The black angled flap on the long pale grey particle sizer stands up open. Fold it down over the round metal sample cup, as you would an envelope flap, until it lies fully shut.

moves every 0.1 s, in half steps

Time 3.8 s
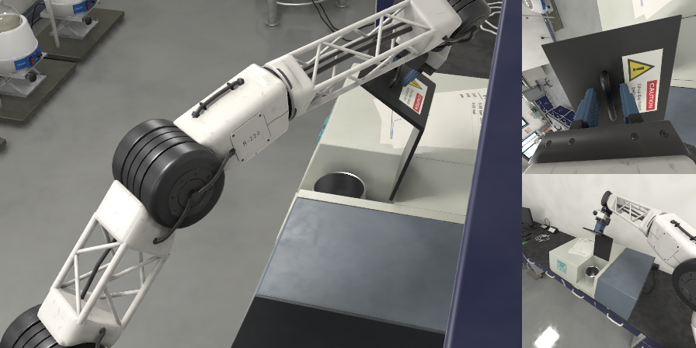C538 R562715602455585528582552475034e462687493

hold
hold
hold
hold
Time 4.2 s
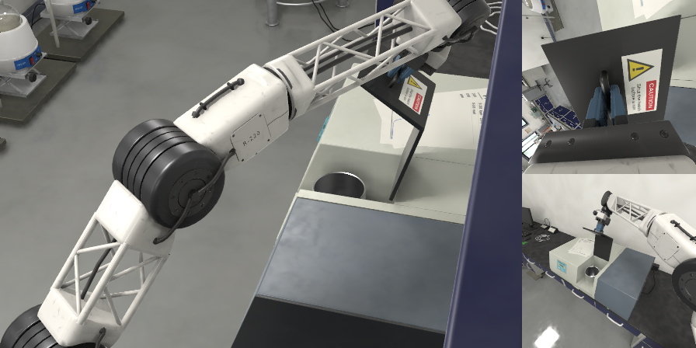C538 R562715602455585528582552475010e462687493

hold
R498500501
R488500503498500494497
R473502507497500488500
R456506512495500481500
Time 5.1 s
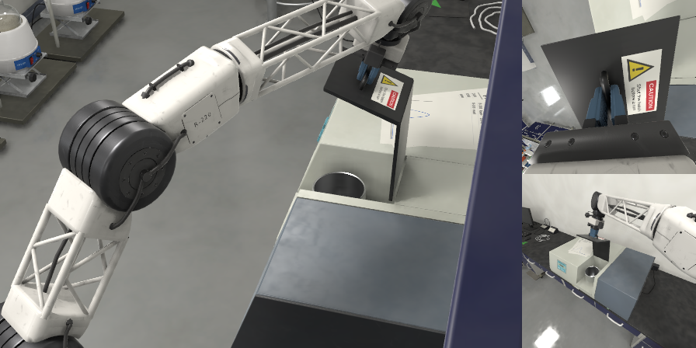C538 R546719607480596522592526471010e443675489

R428534518488500466500
R430540517488498466500
R431546515488500466500
R434550516488500466500
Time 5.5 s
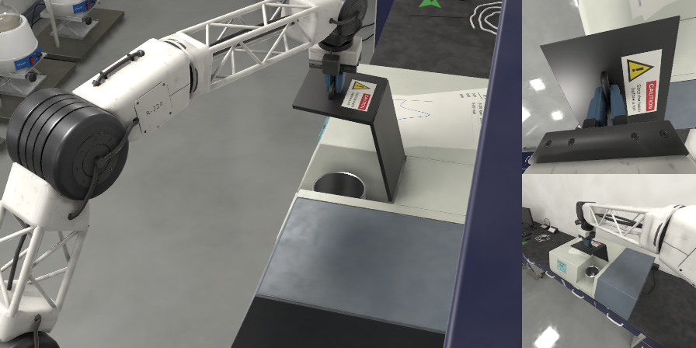C538 R531728612506599514595498470010e427667486

R438554515488500466500
R443558512488500466500
R447562511488500466500
R451566510488500466500
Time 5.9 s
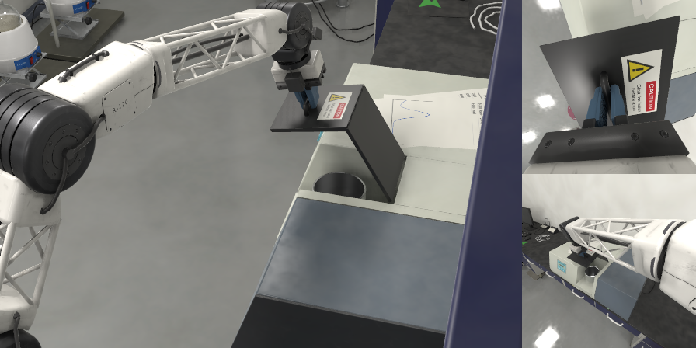C538 R520740615532595506591471472010e417665486

R455570508488500466500
R460572507488500466500
R464574506488500466500
R470578504488500466500
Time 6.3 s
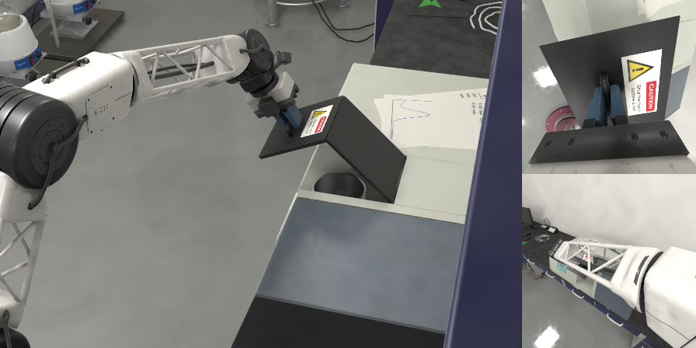C538 R512755618556583499580446475010e411665489

R472582504488500466500
R479582500488500466500
R485584498488500466500e498520544
R491584496488502466500
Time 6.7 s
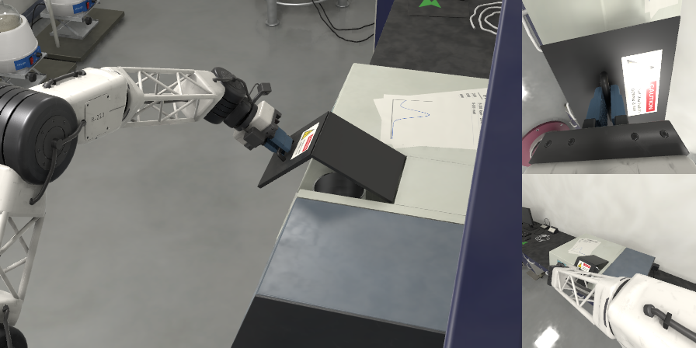C538 R508773619575565493563425480010e409670497

R496584495488502466500
R500574494490502470500
R504562493491502474500
R504550493492502477500
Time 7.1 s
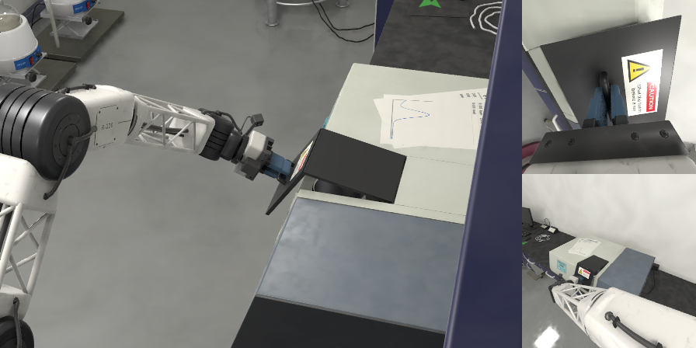C538 R508788619588545489544411486010e411677507

R504544493493500481500
R504534493494500487500
R503524495495502491500
R503518495496502493500
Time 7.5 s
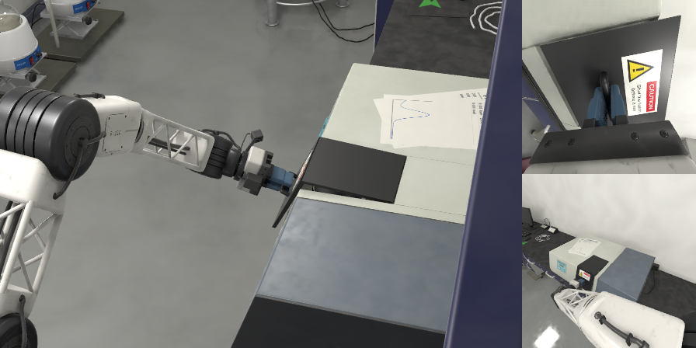C538 R510795618593535487533406489010e413682512

R501516496496502493500
R500512494
R501510496499502496500
R500510494
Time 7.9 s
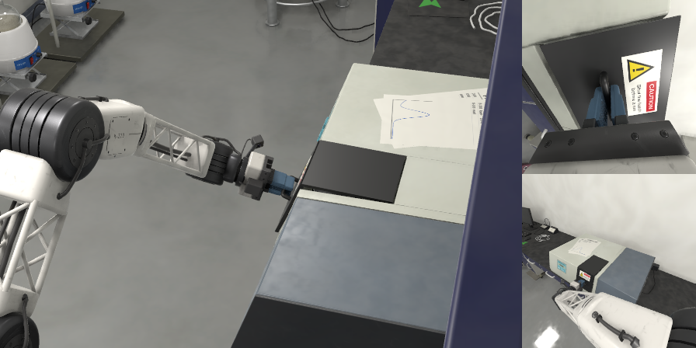C538 R510798618594531487530405491010e414683514

R499508496499502498500
R499508496499500498500
R499508496499500496500
R499508496
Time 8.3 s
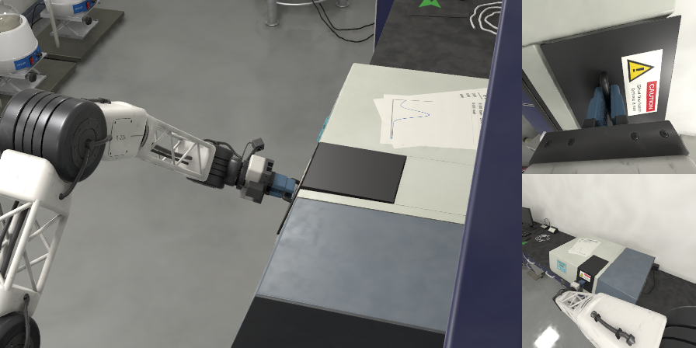C538 R511799618595528487527404491010e415685515

R499506496499502498500
R499506496499502498500
R499506496
R499506496499500498500
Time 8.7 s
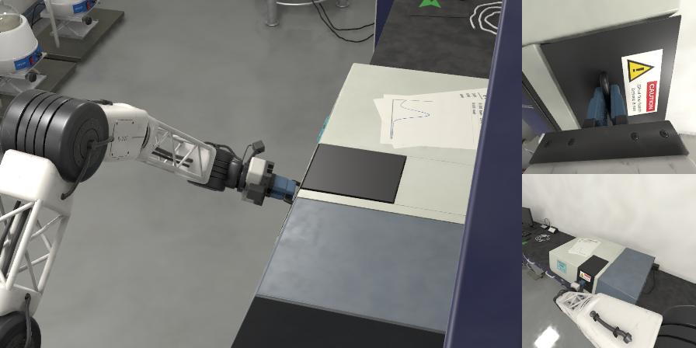C538 R511801618595527486526404492010e415685516

hold
hold
R500500500
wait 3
R500500500500500500524
hold
hold
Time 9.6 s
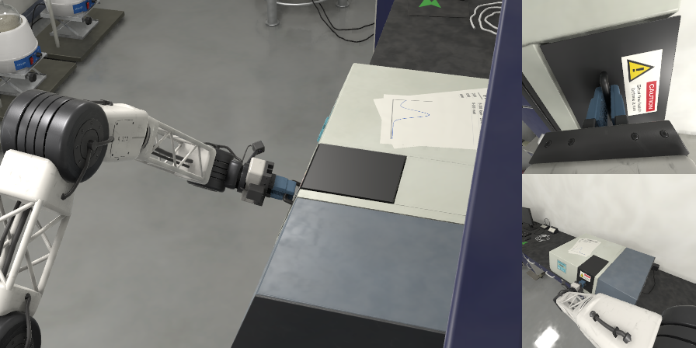C538 R511801618595526486525404492012e415685516

hold
hold
hold
R498500501
R482496501
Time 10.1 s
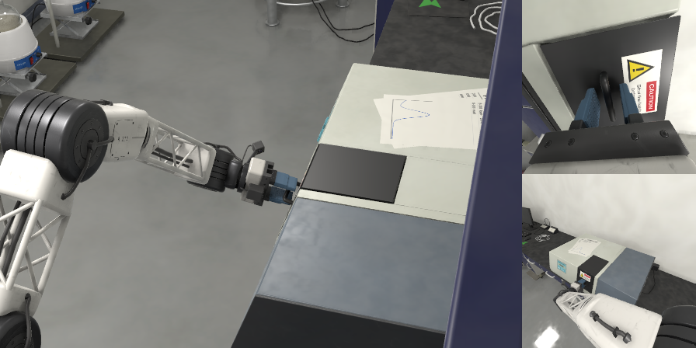C538 R511801618596526487525404492034e415685516

R459492501
R431484507
R412478512
R410474513
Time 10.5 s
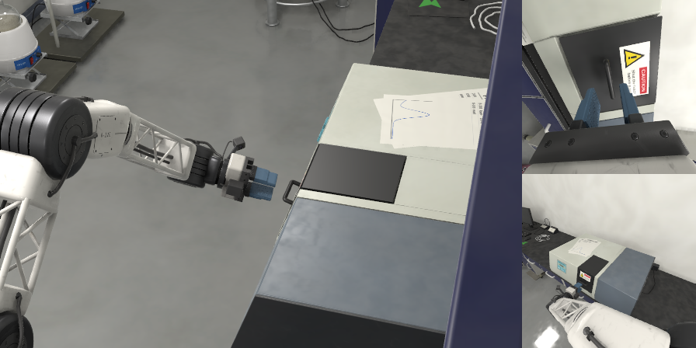C538 R497797619596526487525404492034e408683515

R420476512
R444486507500502500500
R468494503
R484496500
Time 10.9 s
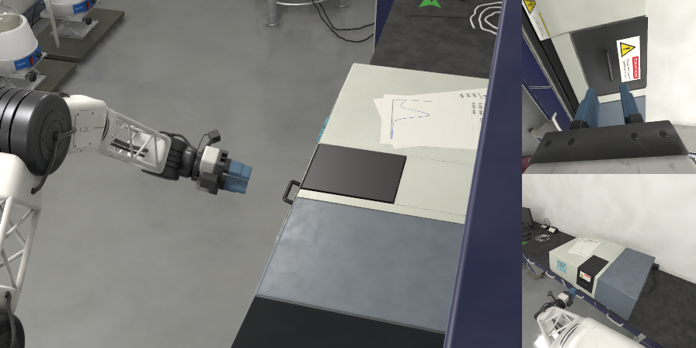C538 R485794621595526486525404492034e402680514

hold
R500500500
hold
hold
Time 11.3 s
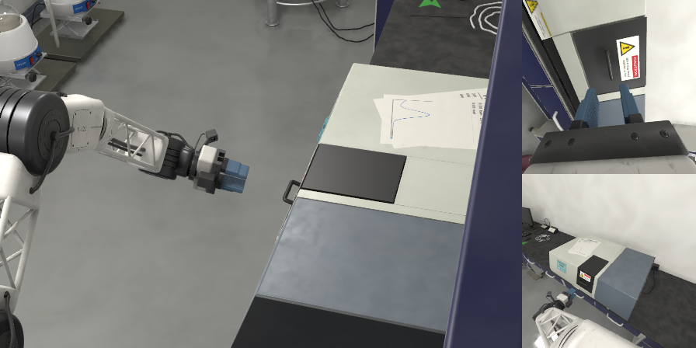C538 R484793621595526486525404492034e401680513

hold
hold
hold
hold
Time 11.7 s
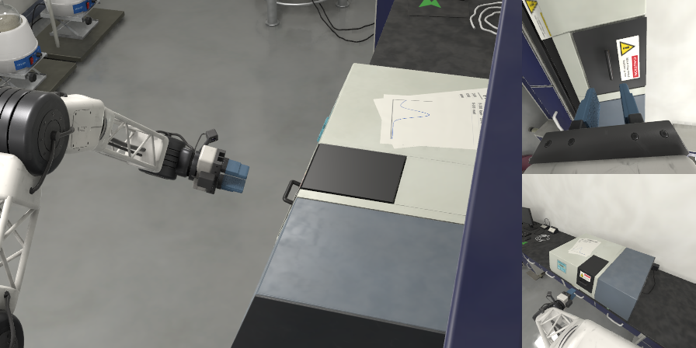C538 R484793621595526486525404492034e401680513

done
